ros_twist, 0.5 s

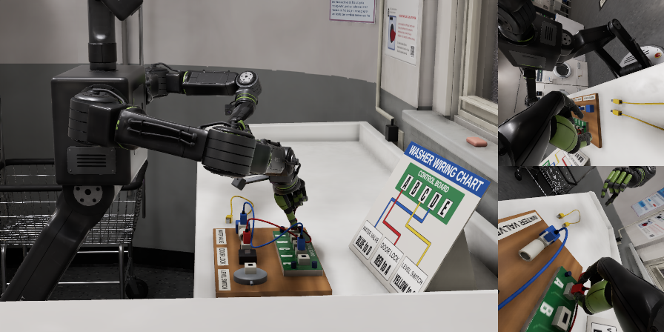R 462 32 922, 32 11 -94, -7 99 10, 2, tips 14 37 123, 16 63 124, 6 45 62, -10 43 56, -22 42 51. L 343 320 1034, 40 -41 -82, 72 69 0, 17, tips 15 -24 125, 15 -70 126, 7 -43 74, -10 -40 66, -22 -39 59. Base. Camera 376 -1820 1478, -1 98 -22, 100 1 0

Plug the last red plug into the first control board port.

right_twist: {linear: {x: 0.005, y: 0.001, z: 0.021}, angular: {x: 0.00, y: 0.00, z: 0.00}}
right_gripper: {position: 0.000}
right_thumb: {thumb_x: 0.000, thumb_y: 0.000, thumb_z: 0.000}
right_index: {index_x: 0.000, index_y: 0.000, index_z: 0.000}
right_middle: {middle_x: 0.000, middle_y: 0.000, middle_z: 0.000}
right_ring: {ring_x: 0.000, ring_y: 0.000, ring_z: 0.000}
right_little: {little_x: 0.000, little_y: 0.000, little_z: 0.000}
left_twist: {linear: {x: 0.002, y: -0.001, z: 0.000}, angular: {x: 0.00, y: 0.00, z: 0.00}}
left_gripper: {position: 0.017}
left_thumb: {thumb_x: 0.000, thumb_y: 0.000, thumb_z: 0.000}
left_index: {index_x: 0.000, index_y: 0.000, index_z: 0.000}
left_middle: {middle_x: 0.000, middle_y: 0.000, middle_z: 0.000}
left_ring: {ring_x: 0.000, ring_y: 0.000, ring_z: 0.000}
left_little: {little_x: 0.000, little_y: 0.000, little_z: 0.000}
cmd_vel: {linear: {x: 0.000, y: 0.000}, angular: {z: 0.000}}
